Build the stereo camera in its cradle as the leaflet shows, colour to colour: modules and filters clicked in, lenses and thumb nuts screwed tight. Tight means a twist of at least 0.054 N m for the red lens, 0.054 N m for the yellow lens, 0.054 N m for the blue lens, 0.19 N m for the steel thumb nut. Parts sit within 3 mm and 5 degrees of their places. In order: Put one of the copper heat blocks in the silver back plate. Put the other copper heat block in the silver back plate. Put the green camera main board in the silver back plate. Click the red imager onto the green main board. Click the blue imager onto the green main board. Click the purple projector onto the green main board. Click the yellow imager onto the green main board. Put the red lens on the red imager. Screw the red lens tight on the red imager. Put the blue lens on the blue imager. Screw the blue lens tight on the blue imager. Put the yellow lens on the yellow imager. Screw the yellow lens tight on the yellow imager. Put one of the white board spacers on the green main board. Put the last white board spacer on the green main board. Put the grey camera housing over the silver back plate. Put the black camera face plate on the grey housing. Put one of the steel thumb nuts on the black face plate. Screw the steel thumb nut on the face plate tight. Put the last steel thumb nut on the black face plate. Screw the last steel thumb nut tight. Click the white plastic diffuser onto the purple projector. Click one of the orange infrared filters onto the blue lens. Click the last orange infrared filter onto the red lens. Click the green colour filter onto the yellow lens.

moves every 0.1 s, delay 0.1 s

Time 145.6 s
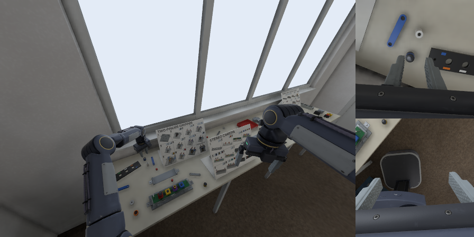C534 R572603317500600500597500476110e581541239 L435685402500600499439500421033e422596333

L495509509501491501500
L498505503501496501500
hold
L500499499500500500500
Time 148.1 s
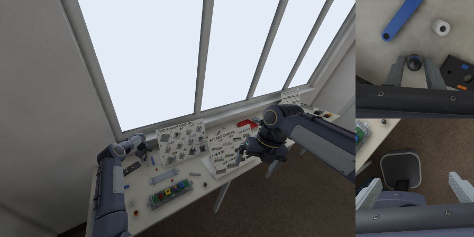C534 R572603317500600500597500476110e581541239 L432706406500600499449500414022e425610337

hold
hold
L501494499
L501485499
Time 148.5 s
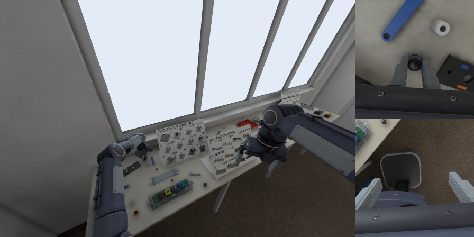C534 R572603317500600500597500476110e581541239 L432705406500600499449500414021e425610337

L500474499
L500466499
L501466499
L501474499
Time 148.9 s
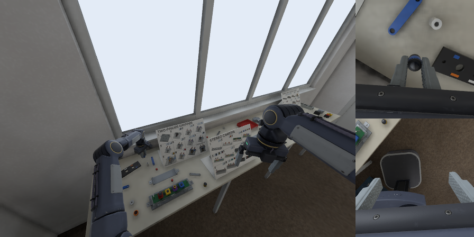C534 R572603317500600500597500476110e581541239 L432692406500600500449500414021e424601335

L500486499
L500493499
hold
hold
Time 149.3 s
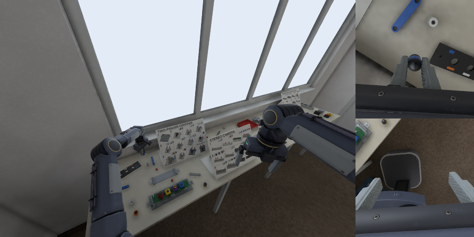C534 R572603317500600500597500476110e581541239 L432688406500600499449500414021e424599335

hold
L503494494500494500500e496495497
L508489489500487500500
L513486483500478500500
L519486477500470500500
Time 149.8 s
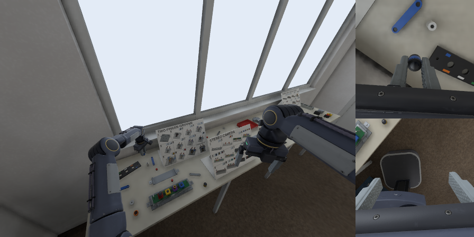C534 R572604317500600500597500476110e581541239 L434686403500600500461500408021e423593332

L520486475500467500500
L519488475500466500500
L519490476500465500500
L519490477500464500500
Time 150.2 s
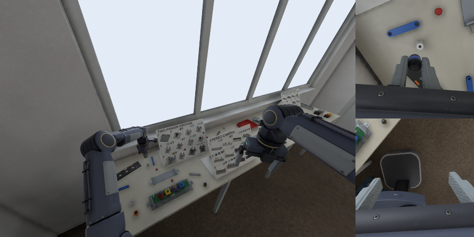C534 R572604317500600500597500476110e581541239 L443681393500600500511500401021e426580327

L518491479499465500500
L518492479499465499500
L519493479500465499500
L519493480500464500500
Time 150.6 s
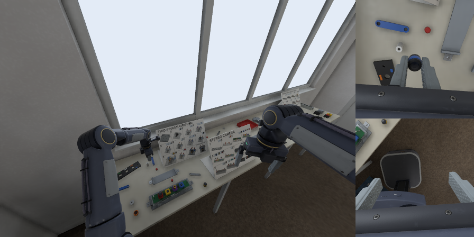C534 R572604317500600500597500476110e581541239 L451678384501600500560500420021e431571323

L518493482500465500500
L519494482500465500500
L519495482499465500500
L518496483499466500500
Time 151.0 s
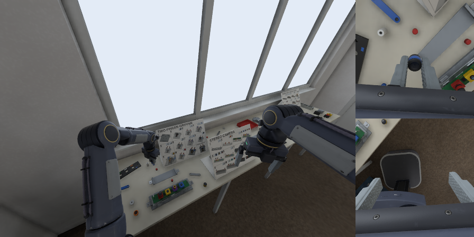C534 R572604317500600500597500476110e581541240 L459675376500600500593500463021e439564320

L518496484500466500500
L519497485500465500500
L519498485500465500500e516493495
L520498485500465500500
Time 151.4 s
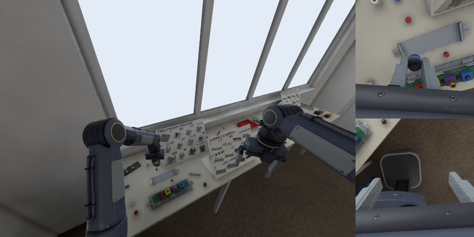C534 R572604318500600500597500476110e581541240 L467674369500600500599500515021e446560317

L519498486500465500500
L520499487500465500500
L521500487500465500500
L521500487500466500500
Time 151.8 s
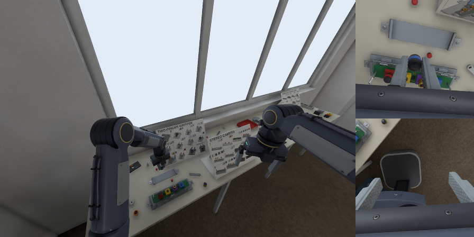C534 R572604318500600500597500476110e581541240 L476674364500600500578500563021e455557315

L521501487500465500500
L521502487500465500500
L522502488501465500500
L522503489500465500500
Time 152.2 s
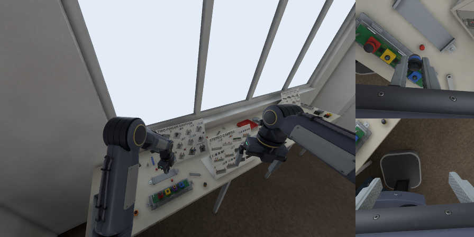C534 R572604318500600500597500476110e581541240 L485674358500600500535500594021e467555312

L522504489500465500500
L523504489500465499500
L524504489501464499500
L523505489500465500500
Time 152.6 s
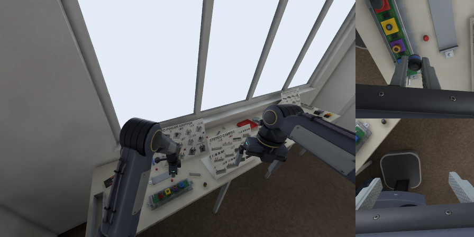C534 R572604318500600500597500476110e581541240 L495676354500600500481500598021e479556308

L521506491500470500500
L519507492500473500500e522507495
L513506494500480500500e515506497
L509505496500487500500e511505499
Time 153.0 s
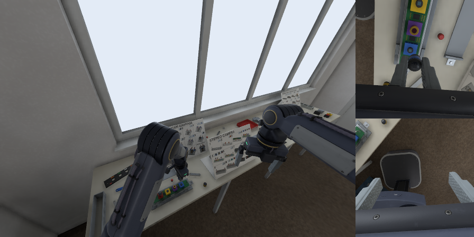C534 R572604318500600500597500476110e581541240 L504679350499600500441500581021e489559305

L504503498
hold
hold
hold
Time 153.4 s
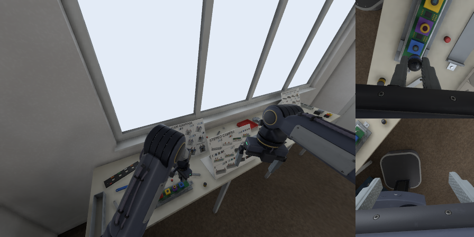C534 R572604318500600500597500476110e581541240 L506681349499600500435500576021e490559305

L499499499500499500500
L499501499
L499511499
L498521499
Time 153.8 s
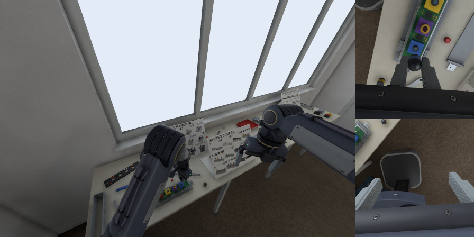C534 R572604318500600500597500476110e581541240 L506683350499600500434500575021e491561306

L498526499
L498524500
L498518500
L499510499
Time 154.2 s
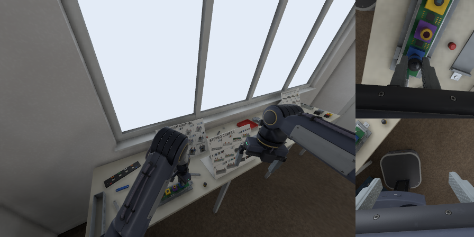C534 R572604318500600500597500476110e581541240 L505693349499600500434500575021e494567312

L499504499
hold
hold
L499501499500523500506
L499501499500545500500
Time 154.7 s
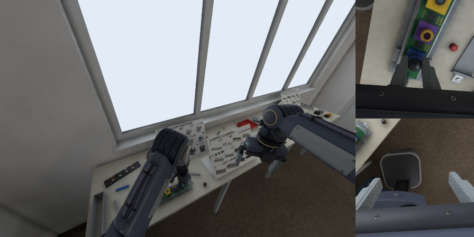C534 R572604318500600500597500476110e581541240 L505694350499600500437500578021e493567313

L499501499500553500500
L499501499500553500500
L499501499500554500500
L500501499499555500500e477503514
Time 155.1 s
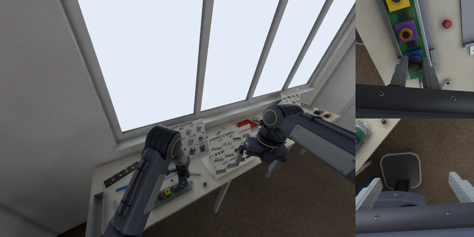C534 R572604318500600500597500476110e581541240 L505694350499600501512499599021e485567317

L500501499499554500500
L499501498500554499500
L499501498500554499500
L499501498500553500500
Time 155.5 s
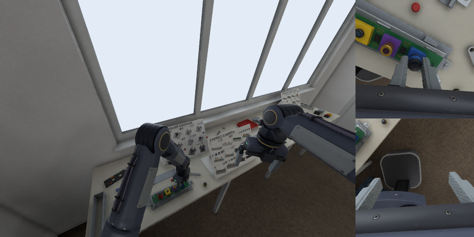C534 R572604318500600500597500476110e581541240 L505694350500600501580499560021e476568322

L499501498500554501500
L499501498499554501500
L499501498499554500500
L499501498499553500500
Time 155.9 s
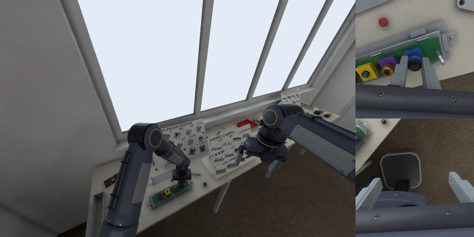C534 R572604318500600500597500476110e581541240 L505694350500600500598500483021e468570326

L499501498500554500500e479511512
L499501498500555500500
L499501498500554500500
L499501498500555500500
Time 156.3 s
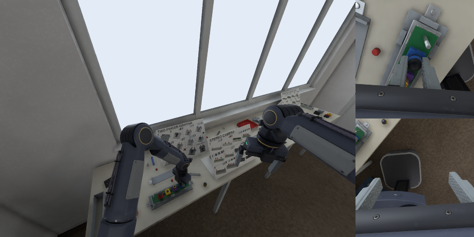C534 R572604317500600500597500476110e581541240 L506694350500600500556500417021e460574330

L499501498500555500500
L499501499500553500500
L499501499500554500500
L499501499500555501500
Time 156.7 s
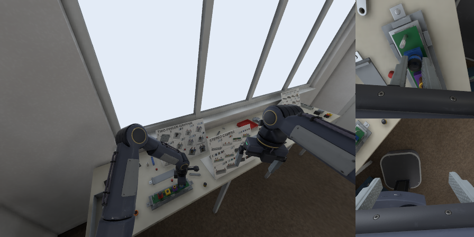C534 R572604317500600500597500476110e581541240 L506694350501600500478500402021e454579333

L499501499500554501500
L499501499500554500500e486515507
L499501499500555500500
L499501499500553500500
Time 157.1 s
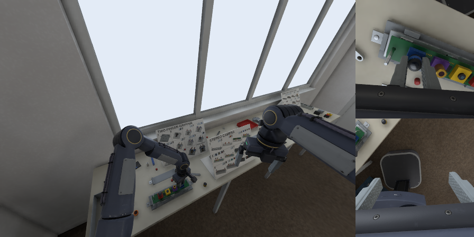C534 R572604318500600500597500476110e581541240 L506694350500600500414500450021e448584335

L499501499500554500500
L499501499500554500500
L499501499500554500500
L500501499500554500500e490514504
